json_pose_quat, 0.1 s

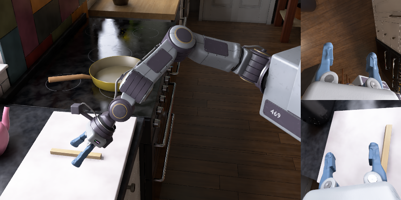R 617 -289 112, 72 -18 -67, -30 -95 -6, 72. L 312 367 298, 12 -7 -99, 23 -97 10, 72. Base. Camera 794 395 733, -43 -71 -55, -86 52 0
{"right": {"position": [0.617, -0.289, 0.112], "rotation": [0.035, 0.901, -0.150, 0.406], "gripper": 0.072}, "left": {"position": [0.312, 0.367, 0.298], "rotation": [0.044, 0.990, 0.120, 0.057], "gripper": 0.072}, "base": [0.000, 0.000, 0.000]}

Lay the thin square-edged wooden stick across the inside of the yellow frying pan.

{"right": {"position": [0.595, -0.348, 0.097], "rotation": [0.101, 0.879, -0.269, 0.380]}}
